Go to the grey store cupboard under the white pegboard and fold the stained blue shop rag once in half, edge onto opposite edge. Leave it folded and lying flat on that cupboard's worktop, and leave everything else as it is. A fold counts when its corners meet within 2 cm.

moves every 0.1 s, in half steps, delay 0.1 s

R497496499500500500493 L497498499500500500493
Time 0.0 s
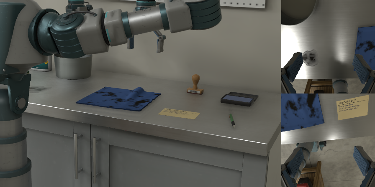C515 R508566627500600499587499451096e541524555 L439572717499600500587501451096e362528701

R500500515500510500500 L508500494500510500500
R506504543500524500479 L524504485500524500480
R512512573500540500500 L545512478500540500500
R516520598500554500481 L561520474499554498480
R519526611502562499500e486486593 L567528469501562497500
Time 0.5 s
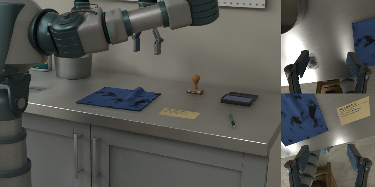C515 R510568639500600499574499433073e541523563 L447575713499600499574501432072e367529701

R518532614502566499481e480488596 L566532467502564499481
R517538610502566499500 L562536467502564499500
R517546606503566497481 L557544471501564497481
R516558598503564497500 L550554474499564498500e550530485
R514570590504564498500 L543562477501564497494e548530486
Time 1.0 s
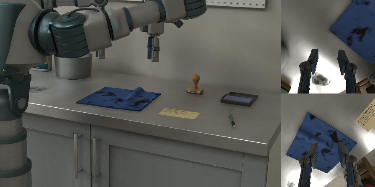C515 R516580669500600498521498402035e535522588 L465586705499600499521500402035e384535698

R512578573504562498500 L532562482501560497500
R507582551504556498500 L519562488502554499500
R502572530504546498500 L510554493502546499500
R499558513504536498500 L503540497501534497500
R497534503502522499500 L498522496501520497500
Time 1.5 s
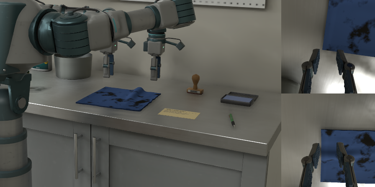C515 R519602684500600499471499404035e530531605 L472603702499600500471500404034e392544695

R497510499
hold
hold
hold
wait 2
R495494498 L495494498
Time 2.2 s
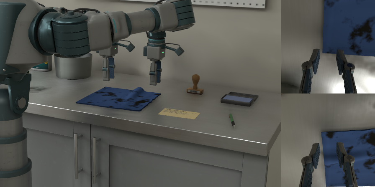C515 R519605684500600499465500406035e530533605 L472605702500600500465500406034e392546695

hold
hold
hold
R492514497 L492514497
R488532497 L487532495
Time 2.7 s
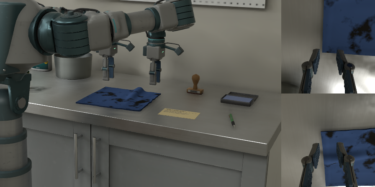C515 R518605684500600499465500406035e530533605 L472605702500600500465500406034e392546695

R490538498 L490538498
R496532500 L496534500
R497526499 L497526499
R497518497 L497518497
R497508497 L497508497
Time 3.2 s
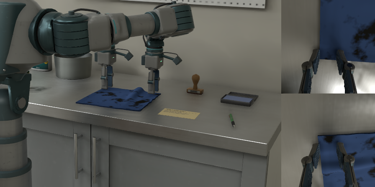C515 R517614684500600499465499406035e529538607 L471614701500600500465500406034e391551695

hold
L497506499
hold
hold
R498504501
R498506501
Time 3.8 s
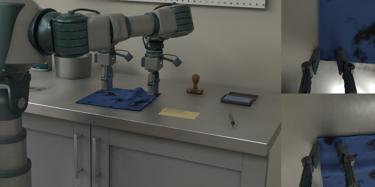C515 R517615684500600500465500406035e529538607 L471615701500600500465500406034e391551695

R497506499
hold
hold
R497504497500500500490 L497504497500500500490
R495502493500500500490 L495502493500500500490e504496500
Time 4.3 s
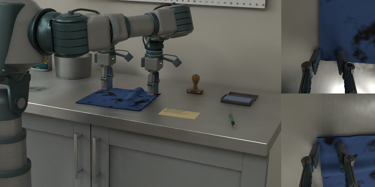C515 R517616684500600500465500406035e529539607 L471615701500600500465500406034e391551695

R494502492500500500490e500498500 L494502492500500500490
R496504491500502500490e500498500 L493504494500500500490
R496504491500502500490 L492504492500500500490
R496504491500500500491 L494504492500500500492
R496506491500500500493 L494504492500500500493
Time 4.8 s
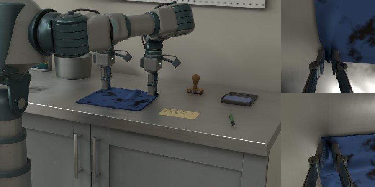C515 R516615682500600500465500406013e530537606 L470614699500600500465500406011e390550696

R496506491 L494504492
hold
hold
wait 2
R496484491 L495482493
R494460485 L494458485
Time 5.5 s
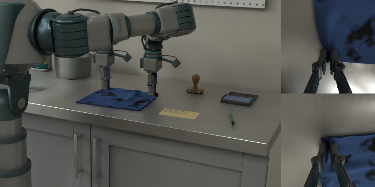C515 R516615681500600500465500406007e531537604 L469614698500600500465501406006e390550696

R489438474 L488438472
R484432457500500500495 L482430458
R477440442 L476438443
R474456435 L472456434e491476504
R473480431e515484454 L470480430e488486503
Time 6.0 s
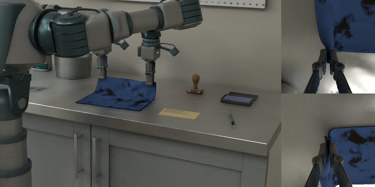C515 R513602672500600501465501406004e535530595 L466600689501600501465501406005e386543697

R473502427 L471502428e496502502
R474522429 L471524428e498514501
R475538430 L470540430
R476540439 L473542438
R479536446498500501500 L477536447
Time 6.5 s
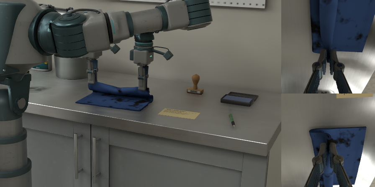C515 R506604653501600501465501406004e539530582 L458603670500600501465501406005e384544698

R483526460 L482526458498502501500
R486518471 L487520469
R491508484 L491510484
hold
hold
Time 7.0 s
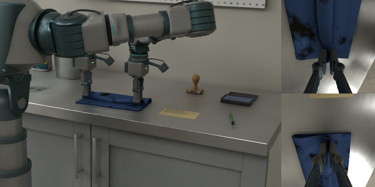C515 R503612643500600500465500406004e541533576 L455610660500600500465500406005e385548698

hold
R493496494 L492496492
R491496489 L487496486
R492498491 L489498489
L494498496
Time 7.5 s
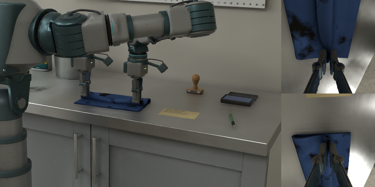C515 R502611642500600500465500406004e541533576 L453610659500600500465500407005e384548698

L497498499
R498496501
hold
hold
R497498499500500500522 L497498499500500500521
hold
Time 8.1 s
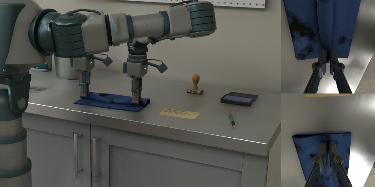C515 R502611642500600500465500406004e541533576 L453610658500600500465500406005e384548698

hold
R497496499 L497496499
R497496497 L497496497
R493496483494500501500 L492496486494500502500
R487496471486500504500 L487496471486500504500
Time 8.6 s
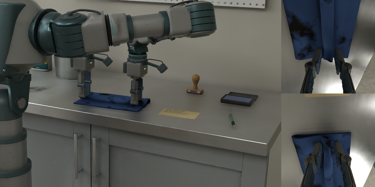C515 R502612642500600500465500406026e541533576 L453610658500600500465500406026e384548698

R483494461483500507500 L483496460483500505500
R483494455479500507500e501494497 L481494456482500508500
R483494455477500508500 L481494456480500509500
R483488460479498507509 L483490460477500508509e498508501
R488472468485498504500 L483472470485500504500e496496502
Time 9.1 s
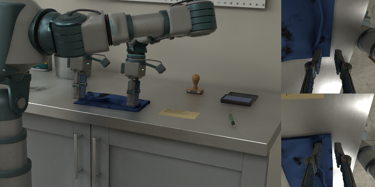C515 R498611632494598484465483408026e541533575 L449610648494599485465483408026e384552698

R497450477492500501534 L484450483493500503533e498484501
R509428485500500500500 L481428495500500500500e488464507
R518416492504500498540 L475416508504500498540
R531412496507500497525 L469412520507500497500
R538416497509500496525e498474455 L465416524510500498527
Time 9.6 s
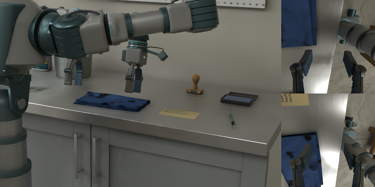C515 R499596626493597479466477409071e541529568 L445595645492597479466477409069e382545699

R533436497509500496500 L466434521510500498500
R527456497507500497500 L472456516508500499500
R514478498 L482478510
R504492500
L498498501500500500500
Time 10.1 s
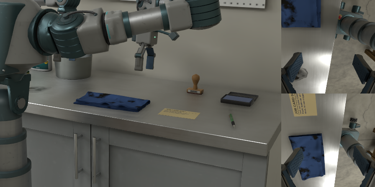C515 R508582625495599486465485407096e541525558 L437580650494599486465485407096e374535701

hold
hold
hold
hold
hold
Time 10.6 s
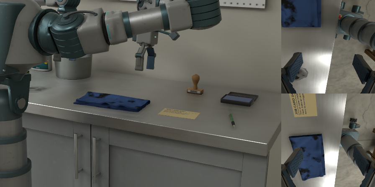C515 R508582625495599486465485407096e541525558 L438581650494599486465485407096e374535701

hold
hold
hold
hold
hold
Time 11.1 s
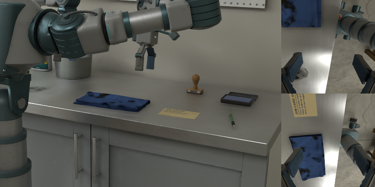C515 R508582625495599486465485407096e541525559 L438581650494599486465485407096e374535701

hold
hold
hold
hold
R497496499
done
